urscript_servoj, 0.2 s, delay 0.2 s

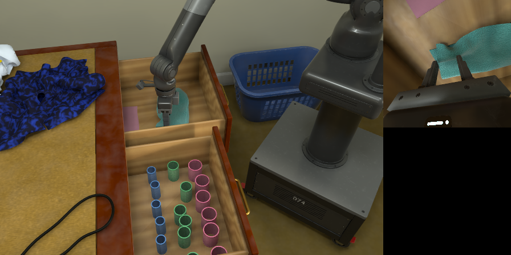R joints -20 74 39 82 -58 45 -132, 509 457 47, 1 1 -100, 54 -84 0, 46. Camera -87 1171 977, 39 -57 -73, -83 -56 0
servoj([-0.3527, 1.2868, 0.6756, 1.4355, -1.0164, 0.7818, -2.2954])
rq_move(149)

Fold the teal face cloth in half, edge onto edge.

servoj([-0.3530, 1.3010, 0.6887, 1.4071, -1.0447, 0.7801, -2.3935])
rq_move(163)
